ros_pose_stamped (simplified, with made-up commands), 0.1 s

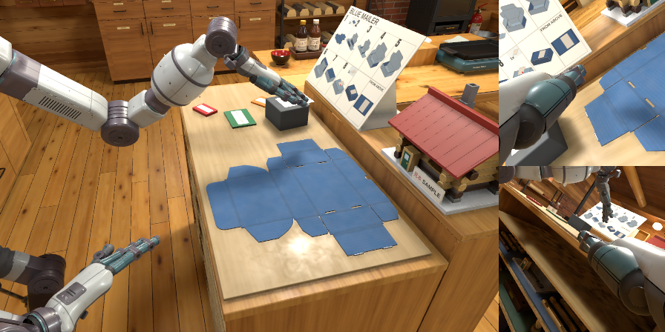R 394 -241 735, 39 33 -86, 66 55 51, 32, tips 72 128 92, 37 171 127, 6 190 126. L 834 164 908, 0 0 -100, -100 4 0, 33, tips 72 -128 91, 37 -174 124, 6 -190 126. Base. Camera 538 -760 1388, 21 79 -57, 96 -26 -1
right_pose: {position: {x: 0.3941, y: -0.2414, z: 0.7355}, orientation: {x: 0.406, y: 0.874, z: 0.243, w: 0.110}}
right_gripper: {position: 0.0318}
right_thumb: {thumb_x: 0.0722, thumb_y: 0.1279, thumb_z: 0.0916}
right_index: {index_x: 0.0366, index_y: 0.1706, index_z: 0.1275}
right_middle: {middle_x: 0.0064, middle_y: 0.1896, middle_z: 0.1259}
left_pose: {position: {x: 0.8336, y: 0.1637, z: 0.9081}, orientation: {x: -0.694, y: 0.720, z: 0.001, w: 0.001}}
left_gripper: {position: 0.0335}
left_thumb: {thumb_x: 0.0721, thumb_y: -0.1279, thumb_z: 0.0915}
left_index: {index_x: 0.0373, index_y: -0.1737, index_z: 0.1242}
left_middle: {middle_x: 0.0063, middle_y: -0.1899, middle_z: 0.1258}
base: {forward: 0.0000, left: 0.0000, turn_left: 0.000}

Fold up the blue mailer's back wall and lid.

right_pose: {position: {x: 0.3941, y: -0.2410, z: 0.7356}, orientation: {x: 0.406, y: 0.874, z: 0.242, w: 0.110}}
right_gripper: {position: 0.0342}
right_thumb: {thumb_x: 0.0721, thumb_y: 0.1279, thumb_z: 0.0916}
right_index: {index_x: 0.0377, index_y: 0.1777, index_z: 0.1194}
right_middle: {middle_x: 0.0063, middle_y: 0.1897, middle_z: 0.1258}
left_pose: {position: {x: 0.8366, y: 0.1730, z: 0.9031}, orientation: {x: -0.650, y: 0.760, z: 0.002, w: 0.006}}
left_thumb: {thumb_x: 0.0719, thumb_y: -0.1280, thumb_z: 0.0916}
left_index: {index_x: 0.0378, index_y: -0.1769, index_z: 0.1192}
left_middle: {middle_x: 0.0058, middle_y: -0.1896, middle_z: 0.1258}
base: {forward: 0.0000, left: 0.0002, turn_left: 0.000}
